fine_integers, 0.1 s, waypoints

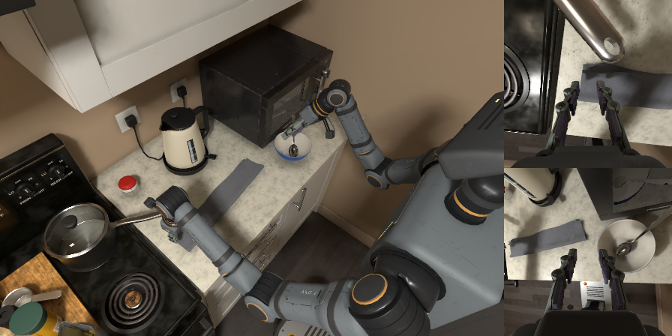R 538 -215 1097, 46 22 -86, -10 -95 -30, 40. L 602 271 971, 17 -2 -99, 25 -97 7, 31. Camera 181 463 1816, 38 -50 -78, -76 -65 4
53774,-21488,109731,-27819,2498,-6515,4003,60151,27083,97056,30609,3897,2535,3095

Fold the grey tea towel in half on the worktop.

52679,-23136,110528,-28039,528,-6799,4003,59961,27076,96898,31264,1912,2630,3096
